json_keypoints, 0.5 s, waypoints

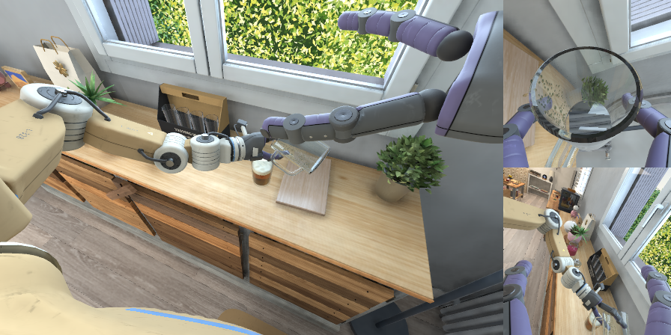R 300 56 512, 27 94 -20, 92 -19 34, 126, tips 0 -74 146, 0 74 147. L 541 111 219, 70 -69 -19, -5 -31 95, 86, tips 0 51 146, 0 -51 146. Camera 93 33 591, 63 28 -73, 40 -92 0
{"right": {"points": [267.2, -56.9, 536.6, 232.3, 70.0, 487.5, 366.8, 42.2, 537.3], "thumb": [0.0, -74.4, 146.1], "index": [0.0, 73.6, 146.7]}, "left": {"points": [456.9, 193.7, 241.6, 538.5, 95.0, 269.3, 543.8, 127.6, 169.0], "thumb": [0.0, 51.1, 146.1], "index": [0.0, -51.1, 146.2]}}

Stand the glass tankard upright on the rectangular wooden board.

{"right": {"points": [267.1, -57.3, 536.6, 232.2, 69.6, 487.5, 366.6, 41.8, 537.5]}, "left": {"points": [477.2, 157.9, 248.9, 556.1, 57.1, 240.6, 567.6, 113.0, 169.7], "thumb": [0.0, 24.4, 143.4], "index": [0.0, -5.0, 136.6]}}
